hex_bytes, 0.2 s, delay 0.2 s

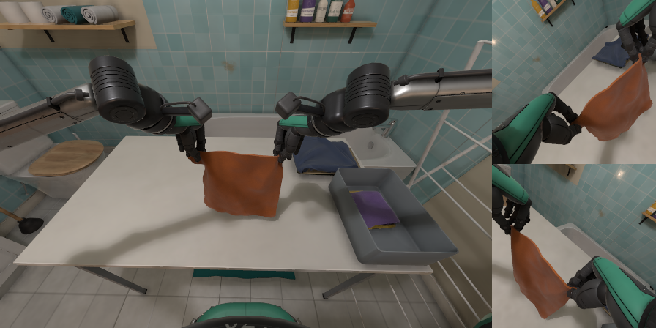R 85 284 313, -17 98 -4, -26 -1 97, 0, tips 14 42 124, 22 51 126, 4 48 126, -12 47 122, -27 49 110. L -119 282 316, 2 100 -1, -25 -1 -97, 0, tips 16 -41 124, 22 -52 126, 8 -51 125, -12 -47 122, -28 -49 109. Base. Head 0 41. Camera 574, 0 70 71, 100 0 0

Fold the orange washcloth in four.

7E17F281C7FA815809FFF8008008008008008008008008008008008008008008007F38128277FF73984DFFF800800800800800800800800800800800800800800800800800800800800
